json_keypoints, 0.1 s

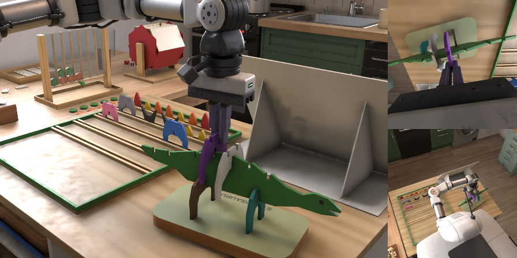R 569 -426 175, -1 0 -100, -10 99 0, 5. Base. Camera -56 -838 487, 74 56 -37, 60 -80 0
{"arm": {"points": [569.8, -425.9, 295.0, 570.0, -438.2, 175.0, 567.5, -413.1, 175.1]}, "base": [0.0, 0.0, 0.000]}

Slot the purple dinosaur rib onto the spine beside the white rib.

{"arm": {"points": [569.8, -425.8, 290.0, 569.8, -435.7, 170.0, 567.7, -415.6, 170.1]}, "base": [-0.1, -0.1, 0.000]}
